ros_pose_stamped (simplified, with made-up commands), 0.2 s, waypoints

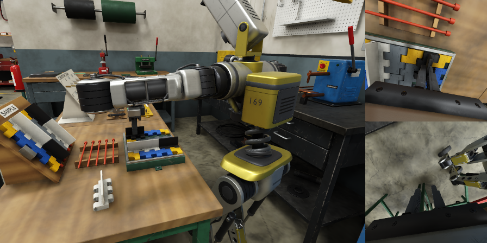R 291 -215 152, 0 0 -100, -91 41 0, 28. L 349 315 73, 9 -3 -100, 93 -34 9, 4. Base. Camera -410 651 412, 74 -58 -34, -61 -79 2
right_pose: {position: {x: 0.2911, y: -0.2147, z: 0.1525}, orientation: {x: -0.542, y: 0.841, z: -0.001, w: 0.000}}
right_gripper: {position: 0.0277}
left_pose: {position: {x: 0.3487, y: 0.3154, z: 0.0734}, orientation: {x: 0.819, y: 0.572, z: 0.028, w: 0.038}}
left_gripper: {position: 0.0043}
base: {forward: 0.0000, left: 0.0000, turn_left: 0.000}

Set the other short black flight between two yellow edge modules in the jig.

left_pose: {position: {x: 0.3487, y: 0.3143, z: 0.0724}, orientation: {x: 0.820, y: 0.572, z: 0.023, w: 0.026}}
left_gripper: {position: 0.0005}
